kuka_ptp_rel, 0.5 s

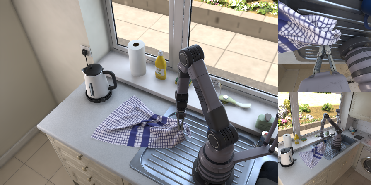R joints -14 40 136 26 19 8, 243 93 116, -26 8 -96, -33 -94 1, 2. Camera -561 414 1272, 69 -10 -71, -22 -97 -7

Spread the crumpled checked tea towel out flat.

PTP_REL {A1 -10.06, A2 -5.57, A3 5.45, A4 4.46, A5 0.97, A6 5.69}
GRIP(0.6)
